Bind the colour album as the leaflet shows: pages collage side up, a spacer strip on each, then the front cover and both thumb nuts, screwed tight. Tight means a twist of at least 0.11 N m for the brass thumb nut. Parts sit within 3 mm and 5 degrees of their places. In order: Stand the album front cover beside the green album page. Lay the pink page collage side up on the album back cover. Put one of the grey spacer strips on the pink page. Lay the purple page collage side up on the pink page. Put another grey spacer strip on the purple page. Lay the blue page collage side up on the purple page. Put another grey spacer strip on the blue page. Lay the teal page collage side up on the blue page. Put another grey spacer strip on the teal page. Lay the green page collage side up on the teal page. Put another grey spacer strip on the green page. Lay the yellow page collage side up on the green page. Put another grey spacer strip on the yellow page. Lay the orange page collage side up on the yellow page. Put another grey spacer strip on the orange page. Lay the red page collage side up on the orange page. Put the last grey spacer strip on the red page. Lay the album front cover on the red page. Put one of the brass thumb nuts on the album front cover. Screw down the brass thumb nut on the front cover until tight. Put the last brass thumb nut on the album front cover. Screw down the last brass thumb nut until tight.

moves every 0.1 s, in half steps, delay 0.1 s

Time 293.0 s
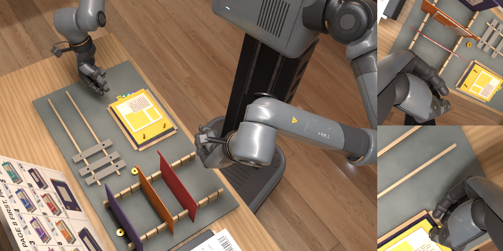C556 R449757452567554450458584535014t517532624i525563624m506562624r487540566e455665544 L519711386470536588505408539005t517464624i524442624m506442624r486442621e623693371

R499498493497490505500
R498496487493482508500
R496496482491476511500
R496496479490472513500
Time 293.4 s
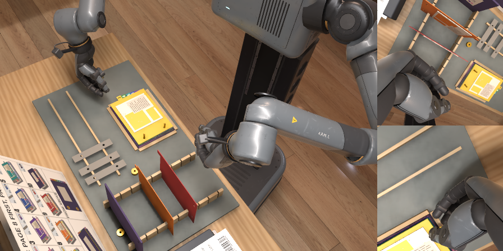C556 R449756451569555453453583529014t517532624i525563624m506562624r487540566e454666544 L519711386470536588505408539005t517464624i524442624m506442624r486442621e623693371

R497494477489470512500
R497494477489470512500
R498494476488468514500
R498492476488468514500
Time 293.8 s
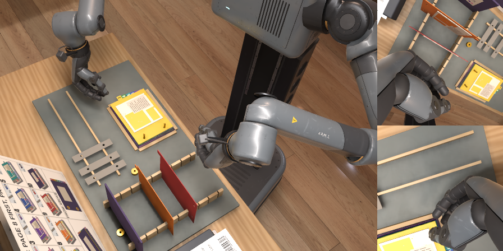C556 R448755446573559466440579508014t517532624i525563624m506562624r487540566e453671541 L519711386470536588505408539005t517464624i524442624m506442624r486442621e623693371

R499494477488470514500
R498494478489470515500
R499496477490470513500
R498494476489470512500
